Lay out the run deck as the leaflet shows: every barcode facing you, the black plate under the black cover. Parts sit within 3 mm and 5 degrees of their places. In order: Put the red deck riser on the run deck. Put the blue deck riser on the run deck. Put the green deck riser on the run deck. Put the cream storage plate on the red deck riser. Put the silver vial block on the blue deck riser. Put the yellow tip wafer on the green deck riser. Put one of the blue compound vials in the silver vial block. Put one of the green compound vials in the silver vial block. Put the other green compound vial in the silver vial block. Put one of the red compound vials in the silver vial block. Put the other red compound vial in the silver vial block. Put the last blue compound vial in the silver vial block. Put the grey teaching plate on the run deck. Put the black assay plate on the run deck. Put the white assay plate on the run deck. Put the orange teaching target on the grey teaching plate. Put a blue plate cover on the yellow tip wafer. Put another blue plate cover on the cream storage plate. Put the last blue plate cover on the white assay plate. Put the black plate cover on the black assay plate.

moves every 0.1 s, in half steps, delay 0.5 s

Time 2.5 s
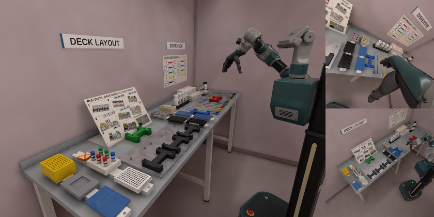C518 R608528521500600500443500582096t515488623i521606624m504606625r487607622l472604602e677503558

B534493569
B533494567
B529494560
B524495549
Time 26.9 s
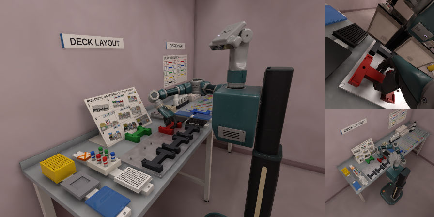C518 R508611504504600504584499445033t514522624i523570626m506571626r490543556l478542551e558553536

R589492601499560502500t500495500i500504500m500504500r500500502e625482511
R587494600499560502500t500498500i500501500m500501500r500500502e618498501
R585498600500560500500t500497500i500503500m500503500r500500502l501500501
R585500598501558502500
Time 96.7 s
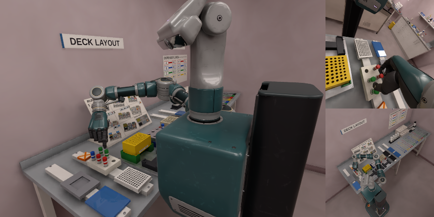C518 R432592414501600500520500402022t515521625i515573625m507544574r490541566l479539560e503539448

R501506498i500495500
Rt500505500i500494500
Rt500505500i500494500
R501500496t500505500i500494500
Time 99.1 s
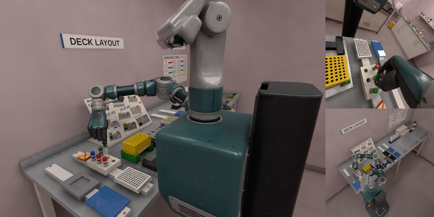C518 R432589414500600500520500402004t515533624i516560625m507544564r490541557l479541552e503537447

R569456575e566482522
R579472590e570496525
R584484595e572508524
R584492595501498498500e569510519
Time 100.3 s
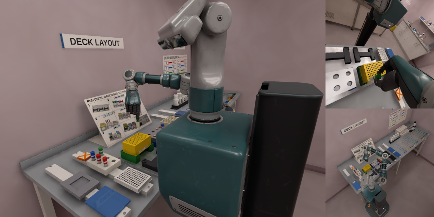C518 R468576457500600499521499402005t515533624i516560625m507545562r490542556l478542551e535536457

R534536536e502504501
R516530517t501512496i502488496r500501499
R505518504t501511497i502490497
Rt501506498i501494498r500501500
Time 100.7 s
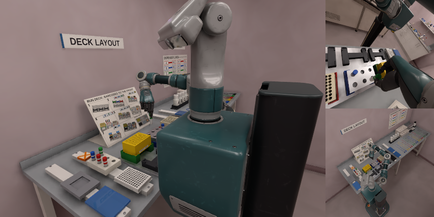C518 R483581475501600499521498402005t515533624i516560625m507545562r490542556l478542551e541536457

Rm500499501r500500501l500500501
Rm500499502
Rr500500501l501499501
hold
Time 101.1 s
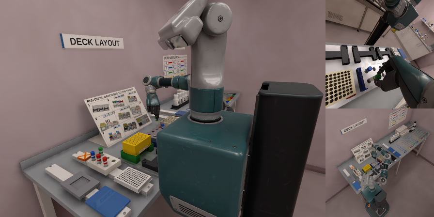C518 R487588481501600499521499402005t515533624i516560625m507545562r490543556l478542551e542537457

hold
R501496496
hold
hold
hold
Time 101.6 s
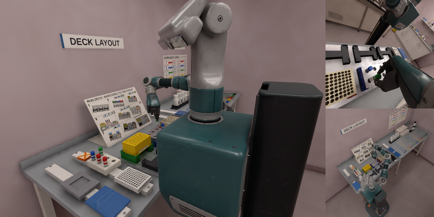C518 R487588481501600499521499402005t516533624i516561625m507544564r490543557l478541552e542537457

R501506496
R501512496
R501516498
R501516498
R499516496
R500516494
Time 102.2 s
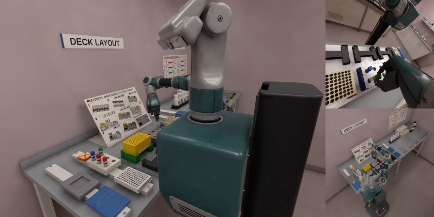C518 R487588481501600499521499402005t516533624i516561625m507544564r490543557l479541552e542537457

R499518496
R501518496
R501514496
R501510498
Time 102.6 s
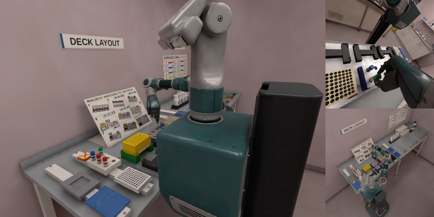C518 R487591481501600499521499402005t516533624i516561625m507544564r490543557l479541552e542538457

R499506498
hold
hold
hold
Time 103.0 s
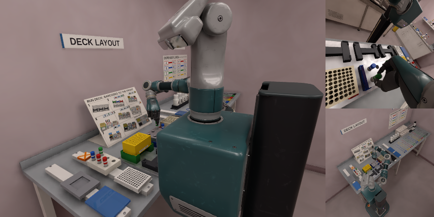C518 R487596481502600499521499402005t516533624i516561625m507544564r490543557l479541552e542540458

Rt500503499i500497499
R501496496t499500500i500499500
Rt500499500i500501500
R501496496t500498500i500502500
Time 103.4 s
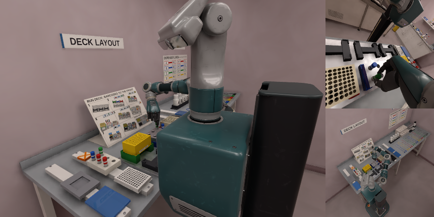C518 R487597481501600499521499402005t516533624i516561625m507544564r490543557l479541552e542540458

R499486498i500502500
R497474497t501497500i500503500
R487468486t500492500i500508500m500499503r500500502l500499502e490486497
R476468473t500492500i500508500m500499505r500497504l500499504e486480496
R451472451m499500506r500497504l500499503
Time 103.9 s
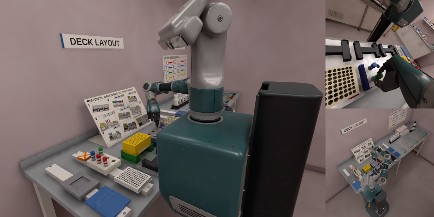C518 R487597481501600499521499402007t515531624i515562626m507544564r490543557l479541552e542540458

R430478431t500498500i500501500m499500506r500500502
R414484414501500502500t500499500i500501500m500500505r500500502l500500502e458488495
R404488405m500500502r500499503e446486492
R400490402m500500501r500499503e433488488
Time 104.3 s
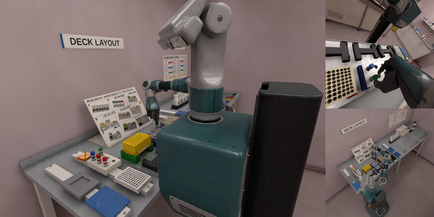C518 R485591479501600499521499402015t515525624i515568625m507544566r490542559l478540553e540537457

R399494400t500499500m500500501r500500502l501500502e424490483
R400496402r500500502e421492478
R405498408499502502500r500501502e418496475
R408498413e419498470
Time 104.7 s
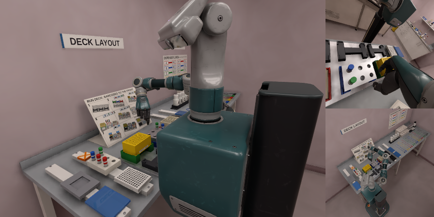C518 R469587464501600500521500402021t515522624i515572625m506543573r490540562l478540557e531534456

R409498415i500501500e414502464
R416502419e425508463
R430508429e436520468
R452512448e456524478
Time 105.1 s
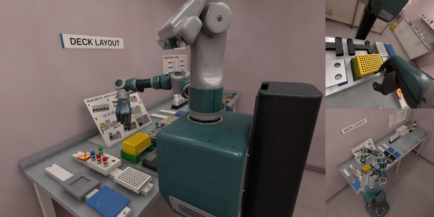C518 R450586446501600500521500402022t515521624i515573625m506543574r490540565l479540559e519532452

R474512468
R490506485
R498502493
hold
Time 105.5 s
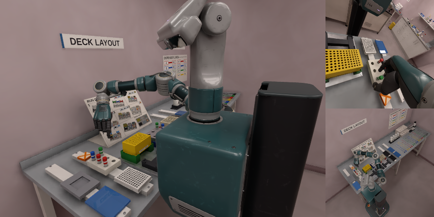C518 R430586427501600500521500402022t515521624i516573626m506543574r490540566l479540559e501532445

hold
R501512498502502501500
R501526496
R503538497500500500500
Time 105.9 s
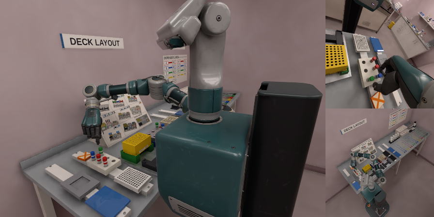C518 R423589420500600500520500402022t515521624i516574626m506543574r490540566l479540559e494535441

R503540497
R501536496
R502526494t500502500i500497500
R502514494t500504500i500495500
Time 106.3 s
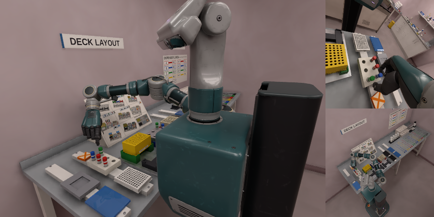C518 R423592420500600500520500402022t515521624i516574626m506543574r490541566l479540559e494536442

R501506496i500495500
Rt500504501i500495500
Ri500495500
Rt500504500i500495500
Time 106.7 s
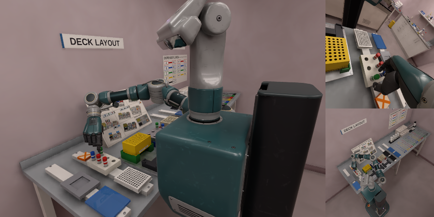C518 R423599419500600500520500402022t515521624i516573626m506543574r490540566l479540559e494541442

Rt500506500i500495500
Rt500506500i500494500
Rt500505500i500494500
Rt500501499i500498499
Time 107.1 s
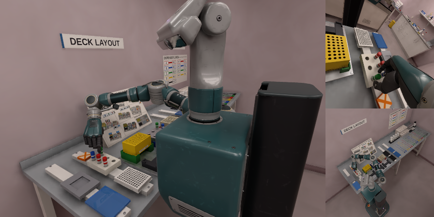C518 R423600419500600500520500402014t515526625i516566626m506543574r490540566l479540559e494541443

R501496498t500507498i501494498m500500499r500500499
R501486498t501512496i502489496m500500497r500500497l500500498e499488496
R501474496t501516495i502486495
R501460496m500500497r500500497l501500497
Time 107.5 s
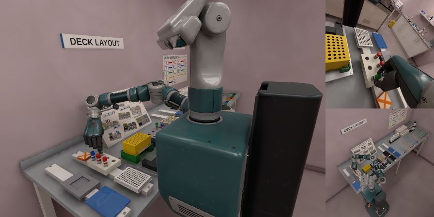C518 R423600419500600500520500402006t515531625i516561626m506543574r490540566l479540559e494541443

R501454498t501514496i502486495m500500497r500500497
R501460498m500500497r500500497l501501498
R501472498t501510497i502490497m500500497r500500497l500500498
Rt501506498i501494498m500500497r500500497l500500498
